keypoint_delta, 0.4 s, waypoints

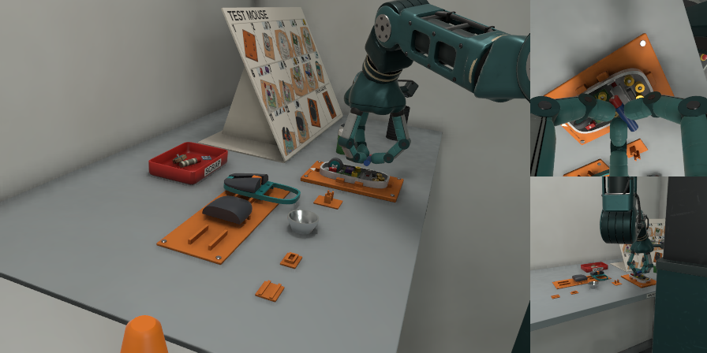R 196 265 754, 3 100 -2, 12 -2 -99, 11, tips 0 -13 136, 13 8 136, -11 6 137. Base. Camera 307, 3 38 93, 100 -8 0

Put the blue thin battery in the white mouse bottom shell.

R498511504506501487504501509t500501499i495499497m502500498 B500500500
